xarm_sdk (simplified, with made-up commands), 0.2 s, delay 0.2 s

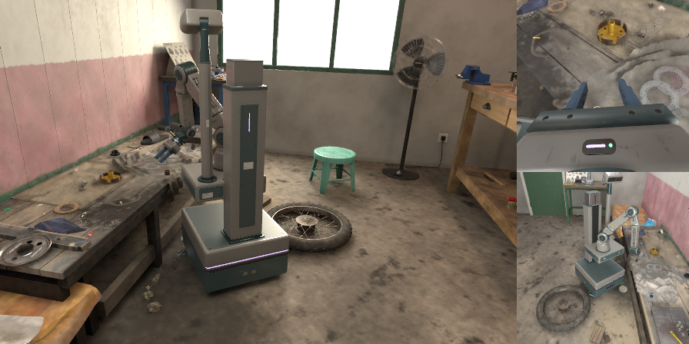R 352 298 94, -14 78 -61, 98 18 0, 58. Base. Camera -1602 586 750, 85 -39 -35, -40 -91 3
arm.set_servo_cartesian([352.2, 297.7, 93.9, 179.6, -52.2, 100.4])
arm.set_gripper_position(447)
base.move(0.0, 0.0, 0.0)

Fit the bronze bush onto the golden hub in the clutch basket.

arm.set_servo_cartesian([348.1, 225.5, 80.9, 180.7, -51.7, 103.6])
